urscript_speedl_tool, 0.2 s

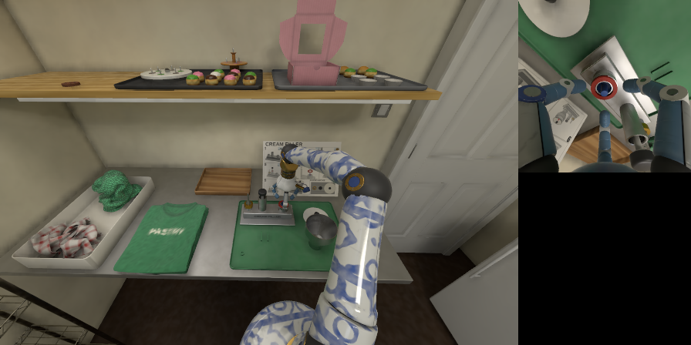R 117 607 594, -1 100 0, -92 -1 -39, 59, tips 0 -38 139, 33 19 139, -32 19 139. Base. Camera 721, 0 60 80, 100 0 0

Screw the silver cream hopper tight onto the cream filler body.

speedl(in_tool([0.114, -0.030, -0.173, 0.00, 0.00, -0.57]), a=5)
rq_move(125)
set_thumb([0.000, -0.034, 0.034])
set_index([0.041, 0.027, 0.036])
set_middle([-0.043, 0.020, 0.037])
set_base([0.000, 0.000, 0.00])
